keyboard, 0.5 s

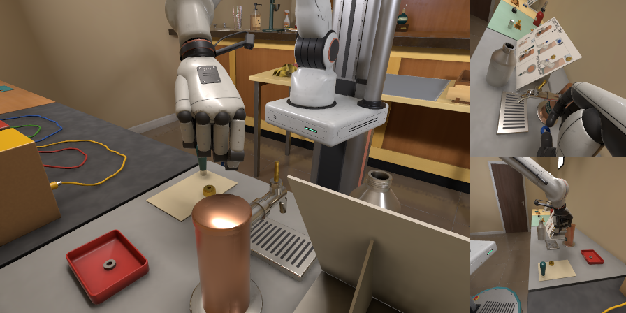R -25 259 486, -1 100 1, 30 1 -95, 3, tips 24 49 155, 26 83 157, 9 64 91, -14 60 82, -31 58 74. Base. Camera 415, -1 45 89, 100 2 0

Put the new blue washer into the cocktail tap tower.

> d72 r54 s60 x3
